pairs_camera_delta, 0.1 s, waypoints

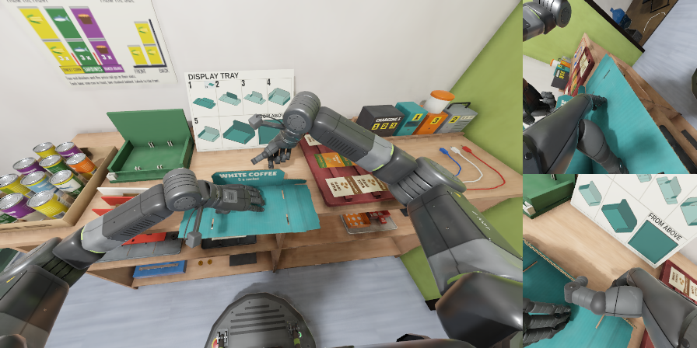R 41 -12 565, -7 89 46, -20 -46 87, 2, tips 85 30 75, 21 50 123, 6 44 74, -10 40 66, -21 39 60. L -70 115 552, -4 40 92, -99 9 -8, 96, tips 11 19 120, 22 -119 118, 2 -123 123, -14 -118 118, -31 -112 97. Base. Head -5 44. Camera 496, 1 -67 -74

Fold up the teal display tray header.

R: position x=+8 y=-11 z=+18 rotation rx=+3.8 ry=-1.7 rz=-0.6 grip=+1 thumb thumb_x=+0 thumb_y=+0 thumb_z=+0 index index_x=+0 index_y=-1 index_z=+0 middle middle_x=+0 middle_y=+0 middle_z=-1 ring ring_x=+0 ring_y=+0 ring_z=-1 little little_x=+1 little_y=-1 little_z=+0 | L: position x=-4 y=+8 z=+9 rotation rx=-0.9 ry=-1.3 rz=+0.1 thumb thumb_x=+4 thumb_y=-4 thumb_z=+2 index index_x=+0 index_y=+2 index_z=+1 middle middle_x=+2 middle_y=+6 middle_z=+3 ring ring_x=+0 ring_y=+0 ring_z=+0 little little_x=+0 little_y=+0 little_z=+0 | base forward=+0 left=+0 turn_left=+0.0 | head pan=-0.4 tilt=-0.1
